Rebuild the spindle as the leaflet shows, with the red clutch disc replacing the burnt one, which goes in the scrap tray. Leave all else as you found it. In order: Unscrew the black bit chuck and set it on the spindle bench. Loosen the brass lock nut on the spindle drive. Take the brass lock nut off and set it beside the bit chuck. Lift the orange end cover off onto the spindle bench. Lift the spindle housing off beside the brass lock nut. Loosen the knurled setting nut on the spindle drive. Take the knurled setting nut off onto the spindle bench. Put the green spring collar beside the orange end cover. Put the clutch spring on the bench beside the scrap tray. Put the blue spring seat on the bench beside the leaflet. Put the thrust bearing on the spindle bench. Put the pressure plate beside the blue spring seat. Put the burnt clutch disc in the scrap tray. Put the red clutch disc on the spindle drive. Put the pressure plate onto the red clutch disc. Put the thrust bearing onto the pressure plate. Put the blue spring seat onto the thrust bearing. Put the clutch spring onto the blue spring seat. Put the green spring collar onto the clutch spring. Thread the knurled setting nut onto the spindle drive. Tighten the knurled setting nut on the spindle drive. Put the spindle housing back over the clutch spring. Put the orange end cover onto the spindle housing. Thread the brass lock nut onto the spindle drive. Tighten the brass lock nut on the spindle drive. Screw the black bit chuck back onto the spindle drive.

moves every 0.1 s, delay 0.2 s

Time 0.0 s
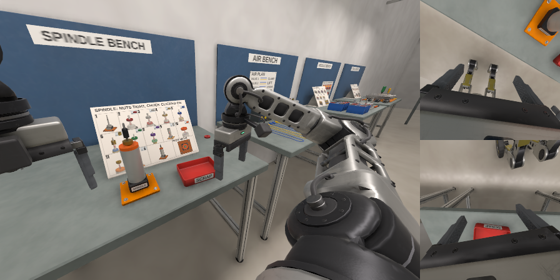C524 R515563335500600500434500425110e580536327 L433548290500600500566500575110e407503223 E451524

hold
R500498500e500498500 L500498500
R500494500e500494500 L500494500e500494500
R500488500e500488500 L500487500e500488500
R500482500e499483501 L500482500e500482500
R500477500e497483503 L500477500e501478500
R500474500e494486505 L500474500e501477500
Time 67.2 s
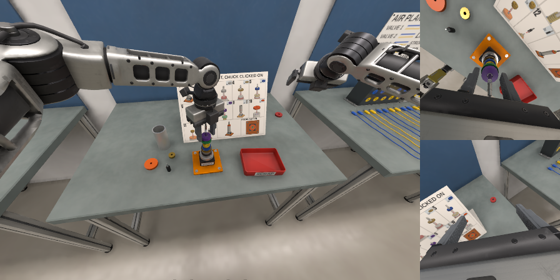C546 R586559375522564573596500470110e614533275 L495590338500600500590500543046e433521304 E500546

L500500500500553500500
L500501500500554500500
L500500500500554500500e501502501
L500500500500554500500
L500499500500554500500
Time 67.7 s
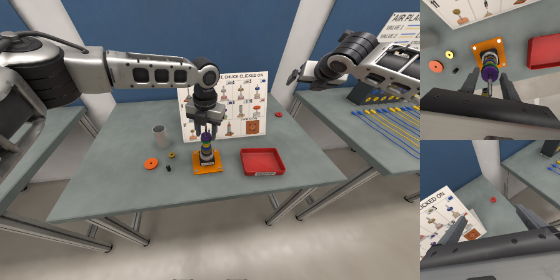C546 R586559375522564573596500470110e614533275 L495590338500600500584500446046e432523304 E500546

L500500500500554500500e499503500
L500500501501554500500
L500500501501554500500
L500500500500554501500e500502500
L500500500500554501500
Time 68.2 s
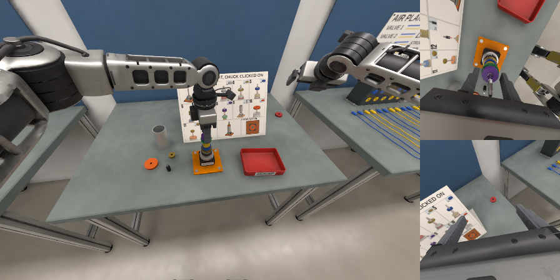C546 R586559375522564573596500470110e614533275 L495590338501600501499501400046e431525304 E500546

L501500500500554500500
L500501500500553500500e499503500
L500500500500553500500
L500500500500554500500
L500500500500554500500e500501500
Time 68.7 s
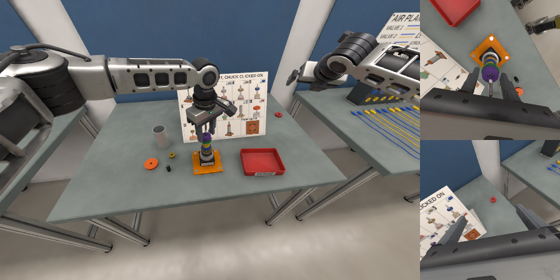C546 R586559375522564573596500470110e614533275 L495590338500600500415500447046e432526304 E500546

L500500500500554500500
L501500499500554500500
L500500499500554500500e499503500
L500500500500550500500
L500500501500532500500
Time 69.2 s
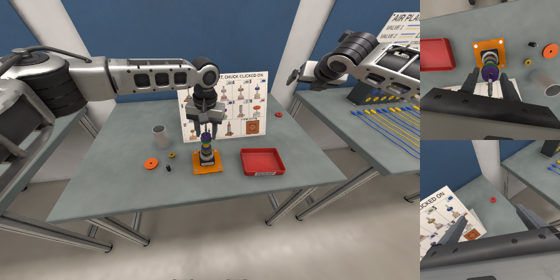C546 R586559375522564573596500470110e614533275 L495590338500600500410500544046e431528304 E500546

L500501500500508500475
L500500500500479500500e501495500
L500500500500457499500
L500500500500447500500
L500500500500445500500
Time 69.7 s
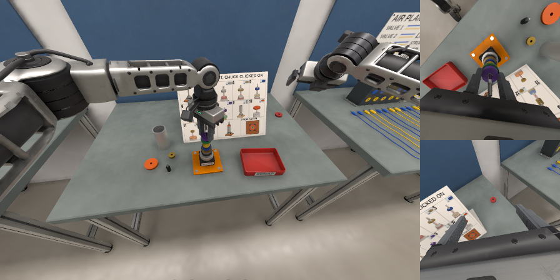C546 R586559375522564573596500470110e614533275 L495590338500600500418500557034e431527304 E500546

L500500500500446500500e501496500
L500500500500446500500
L500500500500446500500
L500500500500446500500e501496500
L500500500500445500500
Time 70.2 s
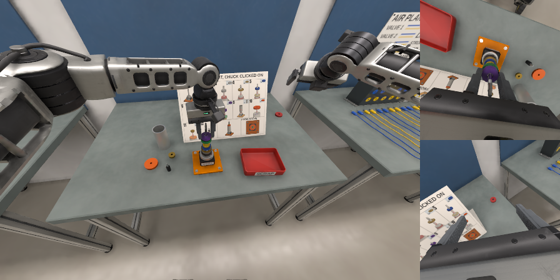C546 R586558375522564573596500470110e614533275 L495590338500600500408500461034e431526304 E500546

L501500500500445500500
L501500500500446500500e502496500
L501500500500446500500
L501500501500446500500
L501499501500446500500e502497500
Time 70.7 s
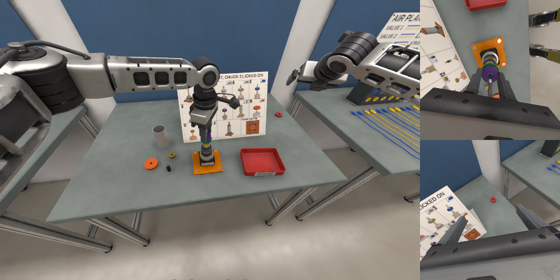C546 R586559375522564573596500470110e614533275 L495590338500600500485500401034e432524304 E500546

L501499501500445500500
L500499501500445500500e500494499
L500499501501446500500
L500499501501446500500
L500499501501446500500e500495499
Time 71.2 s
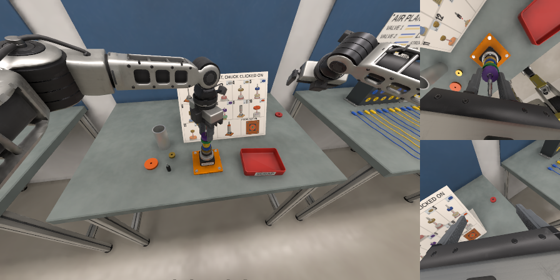C546 R586559375522564573596500470110e614533275 L495590338499600500576500435034e433522304 E500546

L500499501500446500500
L500499501500445500500e501493499
L500499501500445500500
L500499501500446500500
L499499501500446500500e501494499
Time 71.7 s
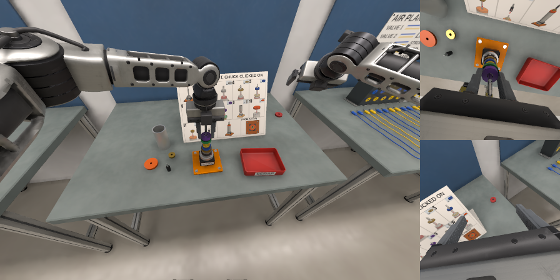C546 R586559375522564573596500470110e614533275 L495590338500600499595500530034e433520304 E500546

L499499501500445500500
L499499501500445501500
L500499501500446501500e504492499
L500499501500450501500
L500499501500468500500
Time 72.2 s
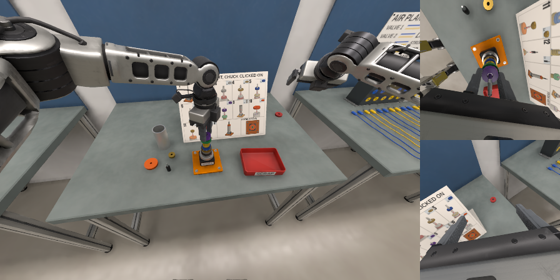C546 R586558375522564573596500470110e614533275 L495589338500600499524500597034e434517304 E500546

L499499501500488500500
hold
hold
L500499501500523500514
L500499501500545500512e500504501
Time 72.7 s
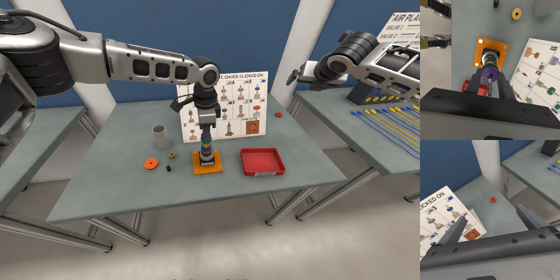C546 R586559375522564573596500470110e614533275 L495589338500600499486501599034e434516303 E500546

L499500500500554500500
L499500499500554500500
L499501499500554500500e498506501
L500501499500554500500
L500500500500554500500
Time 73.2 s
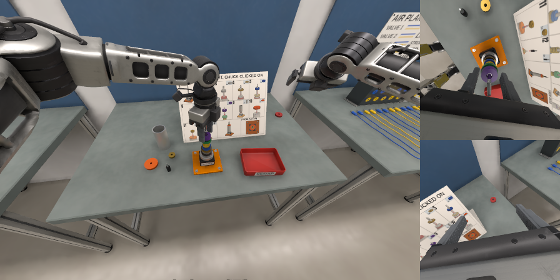C546 R586559375522564573596500470110e614533275 L495589338500600500564500577046e433519304 E500546

L500500500500554500500e500504501
L500500500500554500500
L501500500500554500500
L500500500500554500500e499502500
L500500500500554500500
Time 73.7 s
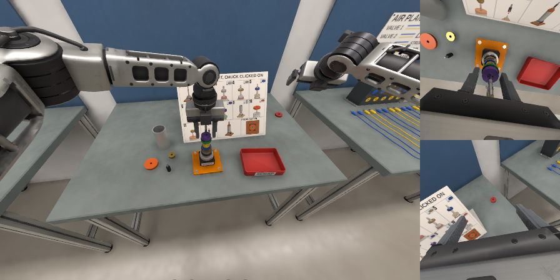C546 R586559375522564573596500470110e614533275 L495589338500600500599500487046e432522304 E500546

L500500500500554500500
L500500500500553500500e499503500
L500500500500553500500
L501500500501554500500
L500500500501554500500e498503500
